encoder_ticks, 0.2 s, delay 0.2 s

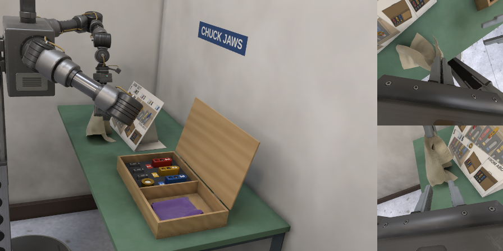R joints 65 45 -104 129 -10 -18 -119, 381 -32 222, 15 85 -50, 98 -18 0, 35. L joints 100 29 -106 129 -60 -4 -38, 409 115 263, 1 -27 -96, -71 -68 18, 2. Torso joints 922. Base. Camera -77 -1770 880, 44 83 -35, 90 -43 12
2788,2557,867,3512,1930,1848,696,35,3182,2378,839,3512,1360,2008,1620,2,922,0,0,2048

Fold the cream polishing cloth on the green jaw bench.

2788,2557,867,3512,1930,1848,696,35,3181,2378,839,3510,1360,2010,1613,3,922,0,0,2048
